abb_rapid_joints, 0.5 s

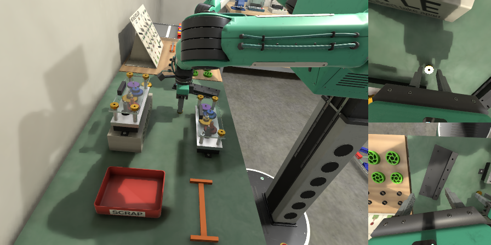R joints 115 70 -138 125 82 -65 41, 431 -367 156, 0 0 -100, -21 98 0, 80. L joints 83 -2 -118 84 86 -62 -90, 498 -112 34, 0 0 -100, 3 -100 0, 36. Torso joints 713. Base. Camera 519 657 552, -5 -79 -62, -99 -2 10
T_ROB_R: MoveAbsJ [115.0,70.3,-138.0,125.4,82.2,-65.3,41.3], vmax, fine, tool0;
T_ROB_R: g_MoveTo 79.7;
T_ROB_L: MoveAbsJ [83.4,-2.2,-117.6,83.6,85.6,-61.9,-89.9], vmax, fine, tool0;
T_ROB_L: g_MoveTo 36.1;
Set_torso [712.9];
Set_base [0.0,0.0,0.0];

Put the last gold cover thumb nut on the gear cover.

T_ROB_L: MoveAbsJ [81.4,-2.7,-118.3,81.6,84.6,-61.1,-89.7], vmax, fine, tool0;
Set_base [0.0,-0.1,0.0];
